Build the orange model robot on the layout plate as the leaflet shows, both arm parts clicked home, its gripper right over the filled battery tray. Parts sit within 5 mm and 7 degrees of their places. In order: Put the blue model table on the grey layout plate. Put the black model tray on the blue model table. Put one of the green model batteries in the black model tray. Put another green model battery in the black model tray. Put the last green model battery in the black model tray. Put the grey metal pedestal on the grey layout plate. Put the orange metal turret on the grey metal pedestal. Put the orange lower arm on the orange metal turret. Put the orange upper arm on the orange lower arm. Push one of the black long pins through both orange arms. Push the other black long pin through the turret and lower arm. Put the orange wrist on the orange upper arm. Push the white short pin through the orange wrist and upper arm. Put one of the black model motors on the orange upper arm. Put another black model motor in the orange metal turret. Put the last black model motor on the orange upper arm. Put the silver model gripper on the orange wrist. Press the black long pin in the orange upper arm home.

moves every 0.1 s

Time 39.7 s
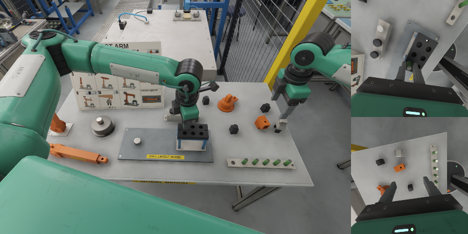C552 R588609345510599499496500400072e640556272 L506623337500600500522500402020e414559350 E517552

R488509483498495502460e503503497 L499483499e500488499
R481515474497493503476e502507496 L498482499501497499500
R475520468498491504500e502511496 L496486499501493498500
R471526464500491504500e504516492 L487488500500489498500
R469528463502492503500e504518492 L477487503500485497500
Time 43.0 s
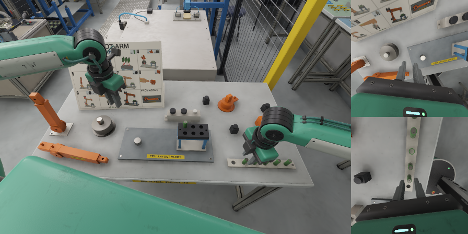C552 R564643312500600500522500402026e643575266 L443609350501600500589500454020e358554312 E517552

R500514498501499500500
R500509498
R500505498
R500502499
hold
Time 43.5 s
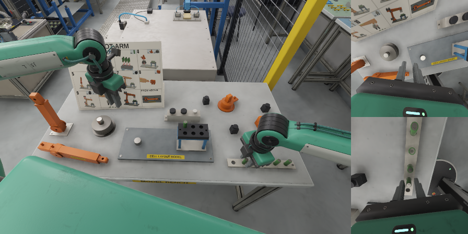C552 R563648312500600500523500403026e642577265 L443609350501600500589500454020e358554312 E517552

hold
R501499499500500500474
hold
hold
hold
hold
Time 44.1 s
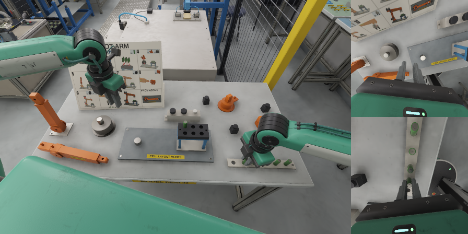C552 R563648312500600500523500403012e642577265 L443609350500600500589500454020e358554312 E517552

hold
R500490499
R498479499e502487503
R494467502
R489459505501500500500
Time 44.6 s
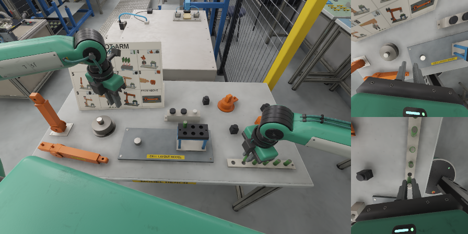C552 R562638313500600501523501403012e642573267 L443610350500600500589500454020e358554312 E517552

R480458510502500500500
R471460514
R466464518
R464467520e473483537
R463470520
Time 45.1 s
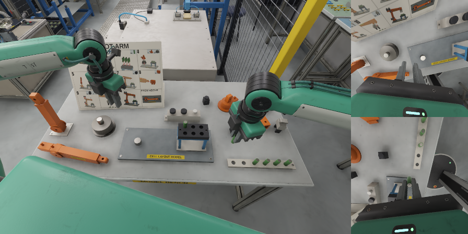C552 R546618322500600502523502403012e632565282 L443609350500600500589500454020e358553312 E517552

R462470521500500500500
R459476520499500500500
R456482519499500501500
R456492517499500501500
R459500515
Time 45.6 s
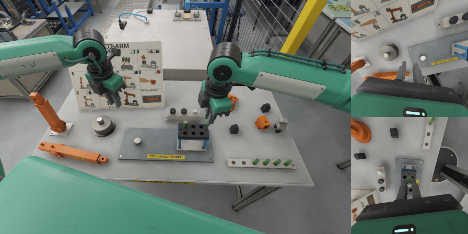C552 R523609333500600499523499403012e612560300 L443609350500600500589500454020e358554312 E517552

R466506512500500500500
R475509509e475503513
R486511505e485504507
R495511501e495506502
R500509499e499506500
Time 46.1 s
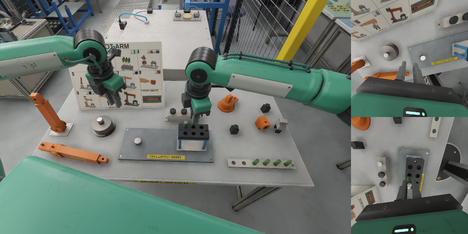C552 R513615336500600499523499403012e601562306 L443610350500600500589500454020e358553312 E517552

R501505498
hold
hold
R501500499
hold
hold
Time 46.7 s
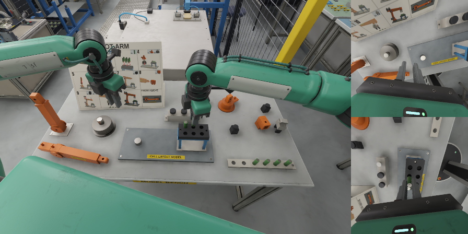C552 R514616336500600500523500403012e601563306 L443610350501600500589500454020e358554312 E517552

hold
R501503499501500500500
R501508499
R502510499
R502509499
R501506499
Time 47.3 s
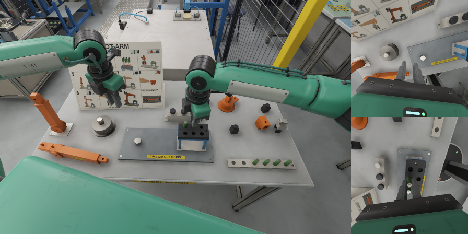C552 R514620336500600500523500403012e602565305 L443610350501600500589500454020e358554312 E517552

R500504499
R500502498
hold
hold
R501499499
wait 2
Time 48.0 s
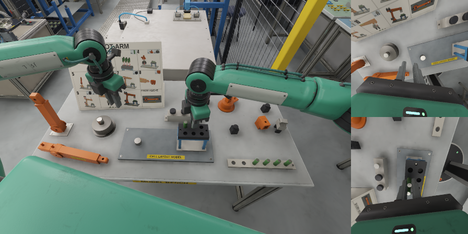C552 R514622336500600500523500403012e602566305 L443610350501600500589500454020e358554312 E517552

R500501499
R500503499
R500503499
R501502499500500500515
R501501499500500500507
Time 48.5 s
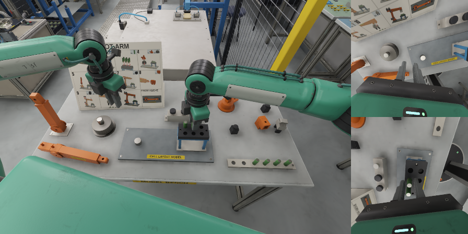C552 R514623337500600500523500403027e601567305 L443610350501600500589500454020e358554312 E517552

R501499499
R500491498
R501483498500500500507
R506483496499499500500
R514486494498499500500
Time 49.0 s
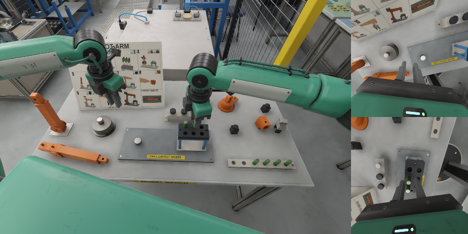C552 R515618336500600499523499403026e602565305 L443610350501600500589500454020e358554312 E517552

R529492491497499500500
R543496488497498499500e534496481
R551500484497497499500e540497475
R552504481498496499500e541499471
R550511480498493499500
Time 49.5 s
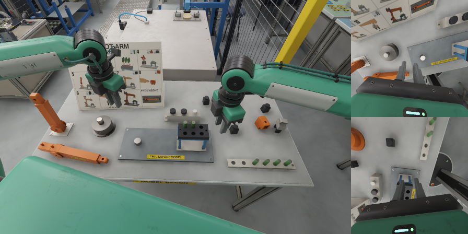C552 R539618328502600495529495404026e620563294 L443610350501600500589500454020e358554312 E517552

R548516480499491499500
R546521479501491500500 L500499499
R545523476502492501500
R544524475502493501500
R542523477502494501500e529505457
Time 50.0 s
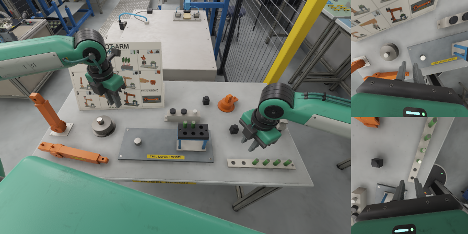C552 R562630317501600497543497410026e639568273 L443610350501600500589500454020e358554312 E517552

R536521481502496501500e523502462
R529518485502497501500
R518515490
R510513494501499500500
R504509498
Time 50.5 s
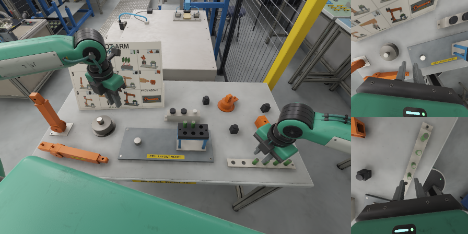C552 R573638312500600500547500412026e648570258 L443609350501600500589500454020e358554312 E517552

R501505499
R500502499
hold
hold
hold
R500507500
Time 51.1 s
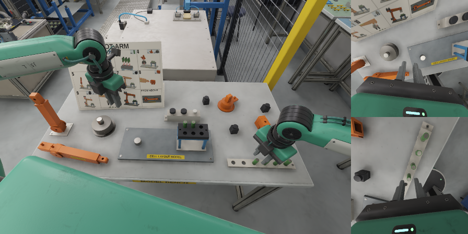C552 R574640312500600500547500412026e648570257 L443609350500600500589500454020e358554312 E517552

R499515500
R500518500
R501515499
R501510498
R501506498
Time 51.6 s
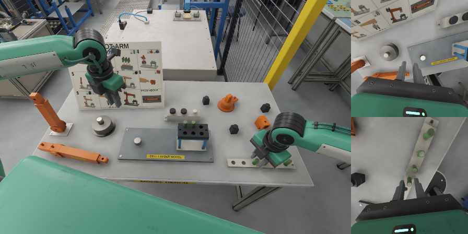C552 R574647312500600500547500412026e647574257 L443609350500600500589500454020e358554312 E517552

R500503499500500500500
hold
R500499499
R500499499500500500473
hold
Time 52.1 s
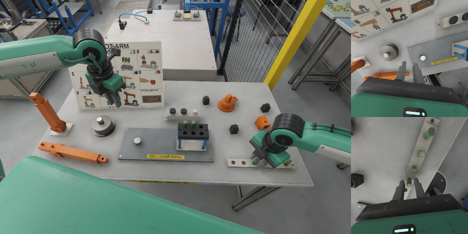C552 R573648312500600500547500412016e647575258 L443609350500600500589500454020e358554312 E517552

hold
hold
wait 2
R501490499
R500480500
R494470502500500499500e499485509
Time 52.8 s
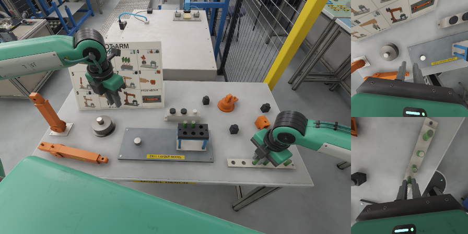C552 R574644312500600500547500412012e647573257 L443609350500600500589500454020e358554312 E517552

R487465505499500499500
R478463509499500498500
R469465513
R463469515499500498500
R459472517
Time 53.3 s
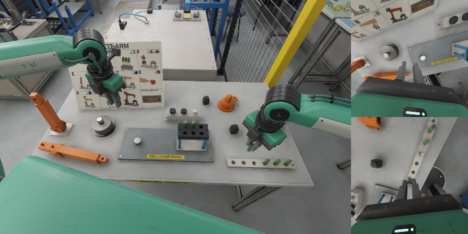C552 R561626318503600499547497412012e640566273 L443609350500600500589500454020e358554312 E517552

R458476519501500499500e468488542
R459478520502500500500
R458482519502500501500
R455486518
R456489518501500502500
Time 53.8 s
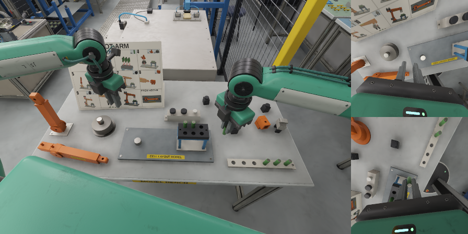C552 R538616328504600500546498411012e622562293 L443609350500600500589500454020e358554312 E517552

R459491517500500502500
R467494514500500502500
R475496511500500502500e478497514
R485501506
R494506502501499501500
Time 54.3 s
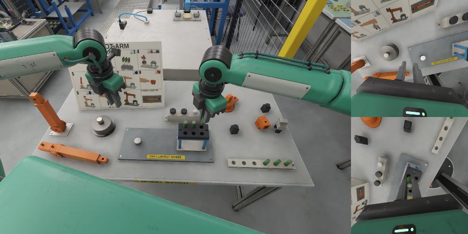C552 R522614336501600499546499411012e608561302 L443609350501600500589500454020e358554312 E517552

R499507499
R501504499500500501500
hold
R501500498
hold
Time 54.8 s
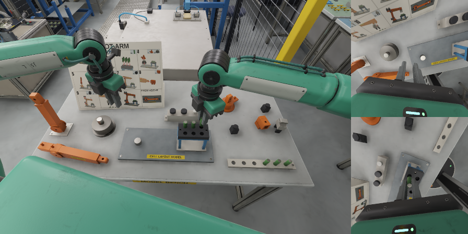C552 R521616336500600500547500412012e608562302 L443609350501600500589500454020e358554312 E517552

hold
hold
R502504500
R502509500
R502510499
R501508499
